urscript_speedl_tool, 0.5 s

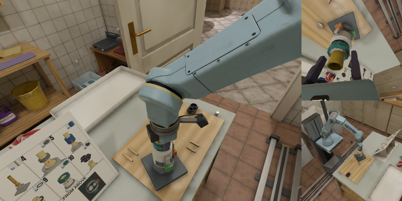R 6 391 236, 0 100 0, 35 0 -94, 67. Camera 603, -6 68 73, 100 9 0

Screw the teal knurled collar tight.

speedl(in_tool([0.033, -0.009, 0.000, -0.01, 0.00, -1.04]), a=5)
rq_move(16)
